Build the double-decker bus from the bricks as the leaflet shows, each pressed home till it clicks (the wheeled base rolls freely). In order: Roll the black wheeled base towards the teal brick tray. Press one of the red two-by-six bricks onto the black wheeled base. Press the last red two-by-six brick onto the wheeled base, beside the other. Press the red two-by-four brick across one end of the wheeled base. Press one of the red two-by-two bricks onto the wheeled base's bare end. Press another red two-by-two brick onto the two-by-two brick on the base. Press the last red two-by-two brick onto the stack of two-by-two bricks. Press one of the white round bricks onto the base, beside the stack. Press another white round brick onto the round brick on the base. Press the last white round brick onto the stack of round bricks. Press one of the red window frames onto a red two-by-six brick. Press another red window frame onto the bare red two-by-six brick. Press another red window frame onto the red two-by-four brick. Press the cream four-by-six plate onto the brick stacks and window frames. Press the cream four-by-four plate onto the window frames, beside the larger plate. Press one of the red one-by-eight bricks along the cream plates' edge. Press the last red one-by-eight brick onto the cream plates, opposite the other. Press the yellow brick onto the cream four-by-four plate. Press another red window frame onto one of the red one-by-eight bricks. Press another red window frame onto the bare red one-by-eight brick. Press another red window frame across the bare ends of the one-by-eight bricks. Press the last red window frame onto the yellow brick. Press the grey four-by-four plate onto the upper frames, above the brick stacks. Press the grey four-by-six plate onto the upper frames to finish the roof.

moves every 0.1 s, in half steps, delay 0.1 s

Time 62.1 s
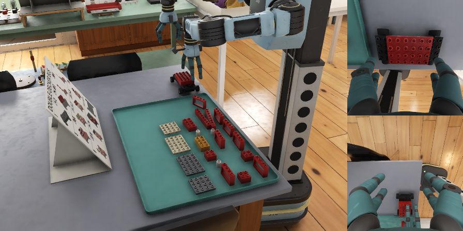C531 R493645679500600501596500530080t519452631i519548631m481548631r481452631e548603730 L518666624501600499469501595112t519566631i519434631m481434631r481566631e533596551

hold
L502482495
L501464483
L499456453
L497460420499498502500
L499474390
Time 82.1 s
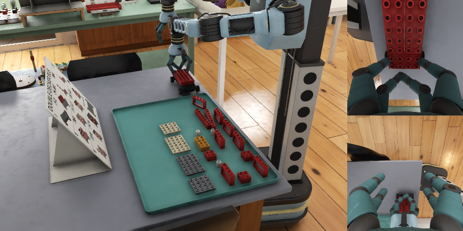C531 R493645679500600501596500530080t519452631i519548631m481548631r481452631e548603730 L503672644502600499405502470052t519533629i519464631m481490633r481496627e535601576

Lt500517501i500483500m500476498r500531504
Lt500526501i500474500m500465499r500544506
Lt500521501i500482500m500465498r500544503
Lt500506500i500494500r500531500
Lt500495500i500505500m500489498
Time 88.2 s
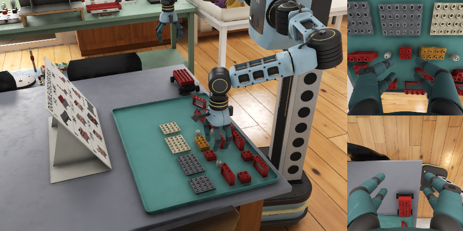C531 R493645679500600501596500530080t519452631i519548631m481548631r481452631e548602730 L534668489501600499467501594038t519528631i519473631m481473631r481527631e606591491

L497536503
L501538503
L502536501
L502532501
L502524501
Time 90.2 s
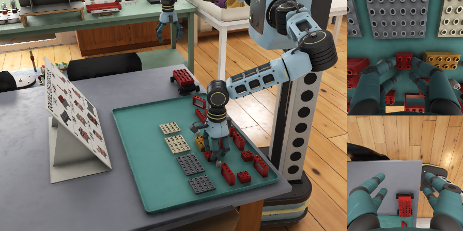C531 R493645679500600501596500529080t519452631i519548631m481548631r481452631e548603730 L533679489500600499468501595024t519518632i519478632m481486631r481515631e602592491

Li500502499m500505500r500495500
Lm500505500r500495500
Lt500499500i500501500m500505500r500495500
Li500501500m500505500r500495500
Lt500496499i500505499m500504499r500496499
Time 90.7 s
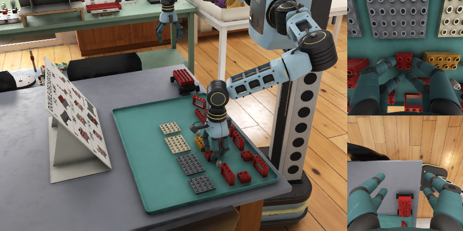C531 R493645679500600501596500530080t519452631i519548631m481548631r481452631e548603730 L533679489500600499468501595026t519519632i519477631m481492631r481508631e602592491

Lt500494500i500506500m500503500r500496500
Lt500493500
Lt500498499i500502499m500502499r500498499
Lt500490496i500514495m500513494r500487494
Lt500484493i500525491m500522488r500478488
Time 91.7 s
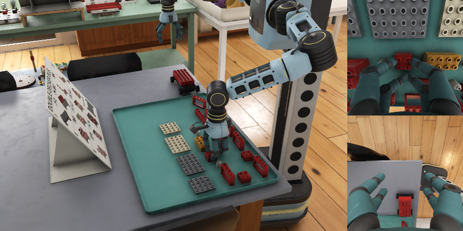C531 R493645679500600501596500530080t519452631i519548631m481548631r481452631e548603730 L533679489501600499467501595018t519514631i519479631m481502628r481508633e602592491

L499436502m500518488
L498416504
L497410521
L496416538500504500500
L492434562501516498500
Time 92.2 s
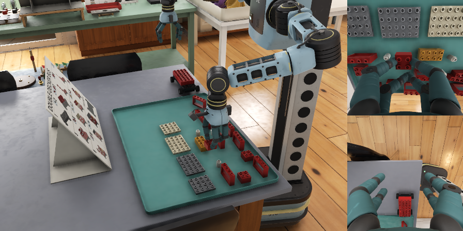C531 R493645679500600501596500530080t519452631i519548631m481548631r481452631e548602730 L532666490500600499468501595018t519514631i519479631m481502628r481507633e606591491

L490452581501530498500
L486470595501540498500
L485484601500544500500
L483490604500546500500
L486494603502546501500
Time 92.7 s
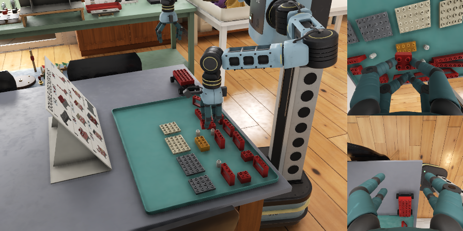C531 R493645679500600501596500530080t519452631i519548631m481548631r481452631e548603730 L529658507500600499489501599018t519514631i519479631m481502628r481507633e603590491

L486494603502546501500
L484496603502546501500
L483496604502546501500
L485498605502546501500e430502510
L485498605502546501500
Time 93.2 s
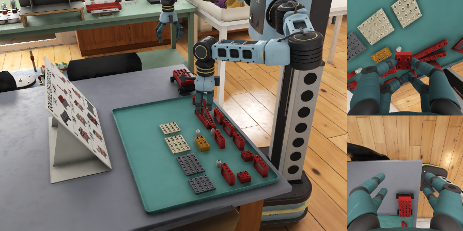C531 R493645679500600501596500530080t519452631i519548631m481548631r481452631e548602730 L526657527500600499521501598018t519514631i519479631m481502628r481507633e593592491

L488500604502546501500
L488502604502546501500
L488502604502546501500
L485502605502546501500e411504537
L483502604502546501500
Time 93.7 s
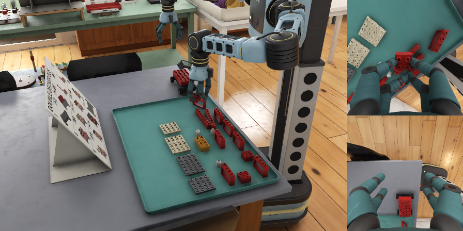C531 R493645679500600501596500530080t519452631i519548631m481548631r481452631e548602730 L522657548499600500551501586018t519514631i519479631m481502628r481507633e578593495

L483500604500546500500
L485500605502546501500
L487500606502546501500
L487502606502546501500
L488500604502546501500
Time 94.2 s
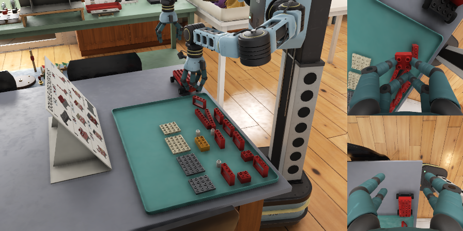C531 R493645679500600501596500530080t519452631i519548631m481548631r481452631e548602730 L519658569500600500576500565018t519514631i519479631m481502628r481507633e561594504

L487500602502546501500
L487502602502546501500e433500575
L487508602502544501500
L484518598501536503500
L486528590501526503500
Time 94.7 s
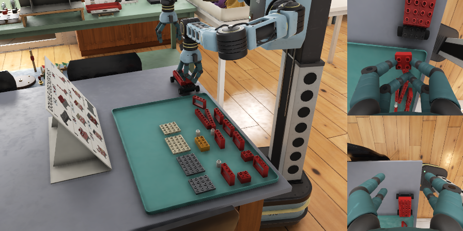C531 R493645679500600501596500530080t519452631i519548631m481548631r481452631e548603730 L515659590500600500593500538018t519514631i519479631m481502628r481507633e546595519

L488540569
L495548546502508501500
L497548521
L499540506
hold
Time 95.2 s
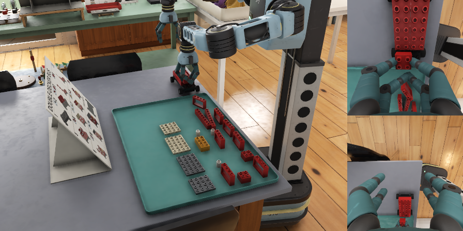C531 R493645679500600501596500530080t519452631i519548631m481548631r481452631e548603730 L513667602500600500596500529018t519514631i519479631m481502628r481507633e539599531

L501512498
hold
hold
hold
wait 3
L502498495
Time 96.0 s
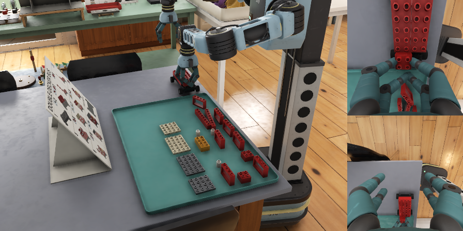C531 R493645679500600501596500529080t519452631i519548631m481548631r481452631e548603730 L513669602499600501596500529018t519514631i519479631m481502628r481507633e539600532

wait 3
L503500499
hold
hold
L500502500499498502500
L500504500
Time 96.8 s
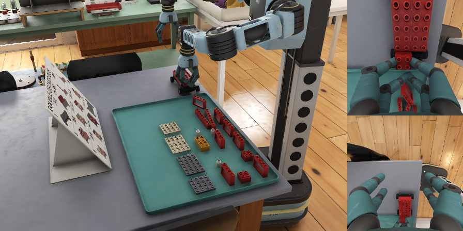C531 R493645679500600501596500530080t519452631i519548631m481548631r481452631e548603730 L513669602499600501596500529018t519514631i519479631m481502628r481507633e540600531

L497506501
L497506501499498502500
L500506500
L500504500499500502500
L501504498
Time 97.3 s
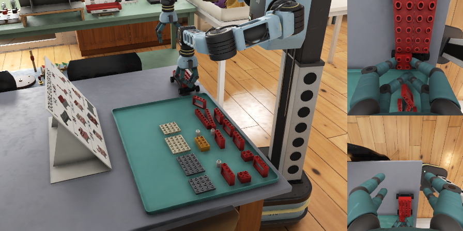C531 R493645679500600501596500530080t519452631i519548631m481548631r481452631e548603730 L512671602498600500595501530018t519514631i519479631m481502628r481507633e539601532

L501504498
hold
L501502498
L501502498
L501504498
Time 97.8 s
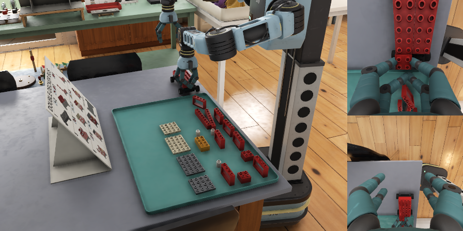C531 R493645679500600501596500530080t519452631i519548631m481548631r481452631e548603730 L512671602498600500595502530018t519514631i519479631m481502628r481507633e539601532

hold
L503506499
L501500498
hold
hold
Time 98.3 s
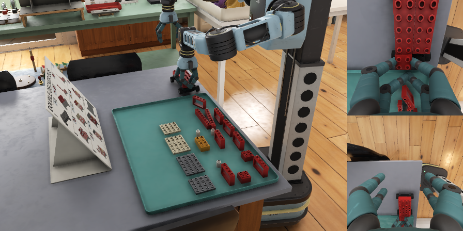C531 R493645679500600501596500530080t519452631i519548631m481548631r481452631e548603730 L512671602498600500595502530018t519514630i519479631m481502628r481507633e539601532

hold
hold
hold
L503500497
L505500498499500502500
hold
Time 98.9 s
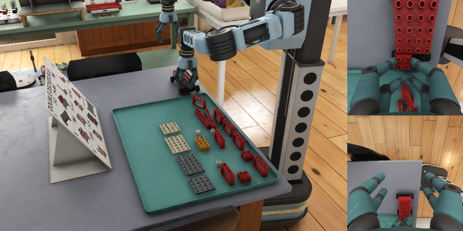C531 R493645679500600501596500530080t519452631i519548631m481548631r481452631e548603730 L512671602498600500595502530018t519514630i519479631m481502628r481507633e539601532

L506502501
L504504500
L504504500
L503506499
L503498499
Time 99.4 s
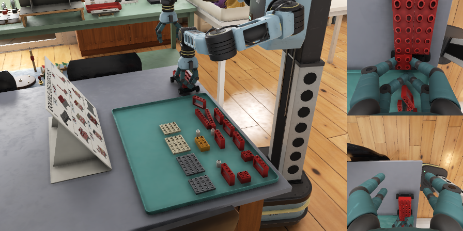C531 R493645679500600501596500530080t519452631i519548631m481548631r481452631e548603730 L512672602497600500595503530018t519514630i519479631m481502628r481507633e539601532

hold
hold
hold
hold
hold
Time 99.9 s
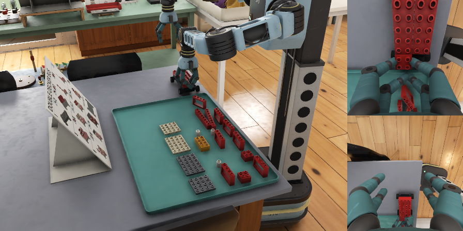C531 R493645679500600501596500529080t519452631i519548631m481548631r481452631e548603730 L512672602497600500595503530018t519514630i519479631m481502628r481507633e539601532

hold
L503502499
L503508499
L503512499
L503516497
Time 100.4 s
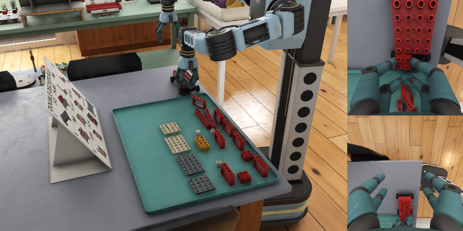C531 R493645679500600501596500530080t519452631i519548631m481548631r481452631e548603730 L512672602497600500595503530018t519514630i519479631m481502628r481507633e539601532

hold
L502510496
hold
L503508499
L503510499
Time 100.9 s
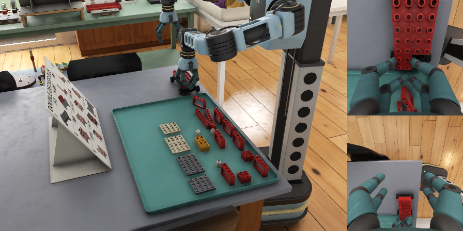C531 R493645679500600501596500530080t519452631i519548631m481548631r481452631e548603730 L513673602497600500595503530018t519514630i519479631m481502628r481507633e539602532

hold
hold
hold
L502510496
hold
hold
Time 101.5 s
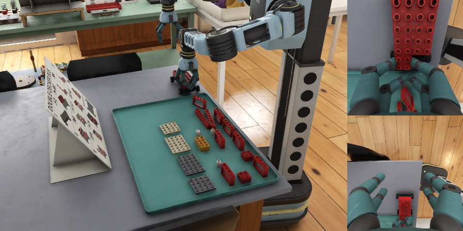C531 R493645679500600501596500530080t519452631i519548631m481548631r481452631e548603730 L513673602497600500595503530018t519513630i519479631m481502628r481507633e539602532

hold
L501502498500500500500
L503502499
L503502499498500499500
L503500497t500487495i500522491m500514491r500477487
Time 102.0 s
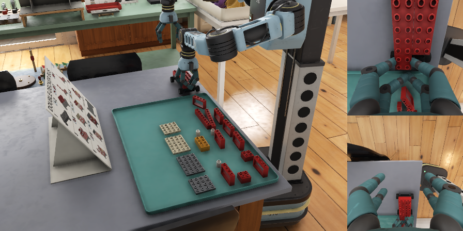C531 R493645679500600501596500530080t519452631i519548631m481548631r481452631e548603730 L513673602497600501595503530018t519514630i519479631m481502628r481507633e539602532

Lt500496499i500508498m500505498r500492497
Lt500501500i500499500m500499500r500501500
Lt500503500i500497500m500497500r500503500
Lt500505500i500496500m500495500r500504499
Lt500518500i500484499m500473502r500522497
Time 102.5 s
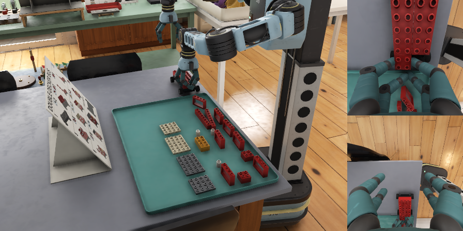C531 R493645679500600501596500530080t519452631i519548631m481548631r481452631e548603730 L513673602497600500595503530023t519515630i519476631m481500628r481511634e539601532

Lt500527500i500480500m500468503r500524498
Lt500529499i500487499m500472502r500520498
Lt500523499i500498500
Lt500504500i500506500m500492500
Lt500493501
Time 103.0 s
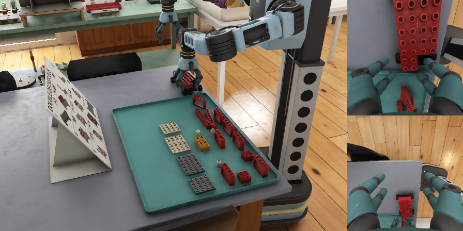C531 R493645679500600501596500530080t519452631i519548631m481548631r481452631e548603730 L513673602497600500595503530069t519546629i519461631m481469631r481534631e539602532

Lt500488502
Lt500489501
Lt500491501
Lt500497500r500499500
hold
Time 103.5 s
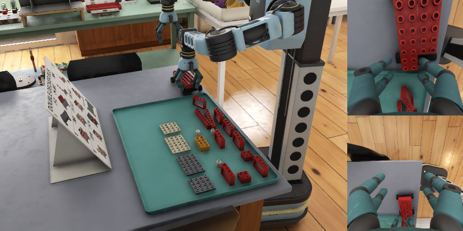C531 R493645679500600501596500529080t519452631i519548631m481548631r481452631e548603730 L513673602497600500595503530051t519533631i519466631m481466631r481535631e539602532

Lt500501500
hold
hold
hold
L501482498
L501468498
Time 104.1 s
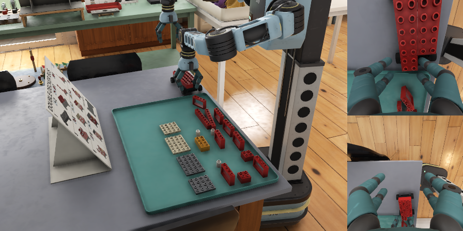C531 R493645679500600501596500530080t519452631i519548631m481548631r481452631e548603730 L513673602497600499595503530052t519534631i519466631m481466631r481534631e539602532

L501462498
L503468499
L502480501
hold
L503496499
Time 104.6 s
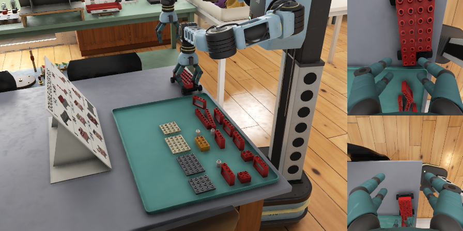C531 R493645679500600501596500529080t519452631i519548631m481548631r481452631e548603730 L513667602497600500595503530052t519534631i519466631m481466631r481534631e539599532

hold
hold
L503478497500494500500
L505458489500486500500
L514442460502474501500
L524442427502466501500
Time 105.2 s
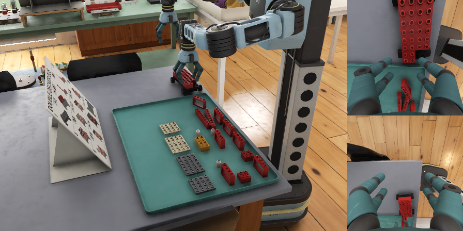C531 R493645679500600501596500530080t519452631i519548631m481548631r481452631e548603730 L513663601497600499594503534052t519534631i519466631m481466631r481534631e539598531

L535458399501460498500
L540478382501458498500
L542494374499456497500
L540500369499456497500
L541504365499456497500
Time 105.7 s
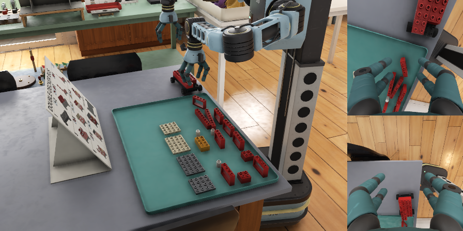C531 R493645679500600501596500530080t519452631i519548631m481548631r481452631e548603730 L520657581497600500581502558052t519534631i519466631m481466631r481534631e550594514

L541504365499458497500t500495500i500505500m500505500r500495500
L544504364499458497500
L543502366499458497500i500505500r500495500
L543504366499456497500t500495499i500508499m500508499r500492499
L542504368498456499500t500499500i500501500m500501500r500499500
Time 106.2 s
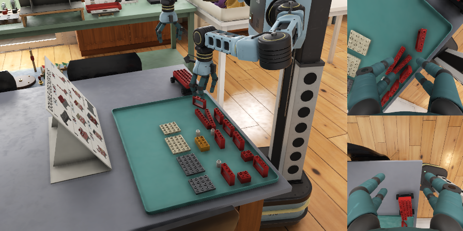C531 R493645679500600501596500529080t519452631i519548631m481548631r481452631e548603730 L528657554498600500561501580043t519529631i519470631m481471631r481529631e574593497

L542504368498456499500
L542504368498458499500i500498500r500502500
L541506369499458497500
L541506371499458497500
L540506373498456499500
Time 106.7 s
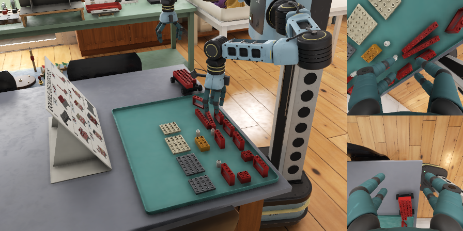C531 R493645679500600501596500529080t519452631i519548631m481548631r481452631e548603730 L536658528499600500534501594041t519528631i519471631m481472631r481528631e600591491

Re500500500 L540504373498456499500e584494509
L541504371498456499500
L541504371498458499500
L542504372498458499500
L540502373498458499500
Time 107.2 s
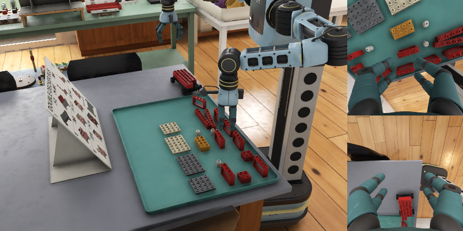C531 R493645679500600501596500529080t519452631i519548631m481548631r481452631e548603730 L543659502500600500505500600041t519528631i519471631m481472631r481528631e617589493

L540500373498458499500e532502508
L538500372500458500500
L539504370500464500500
L539510370498472499500
L538520388498482499500
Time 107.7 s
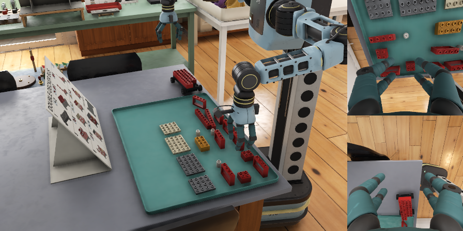C531 R493645679500600501596500529080t519452631i519548631m481548631r481452631e548603730 L551660476500600501477499597041t519528631i519471631m481472631r481528631e623589494

L531530411
L523536445
L512534473
L506524492
hold
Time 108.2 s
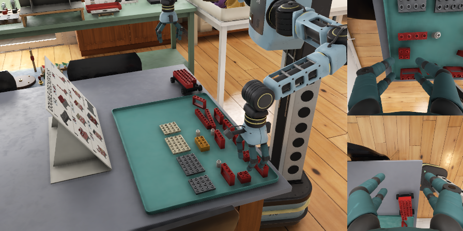C531 R493645679500600501596500530080t519452631i519548631m481548631r481452631e548603730 L556666462500600500471500596041t519528631i519471631m481472631r481528631e621589494

hold
L501500503
hold
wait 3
L500498504
hold
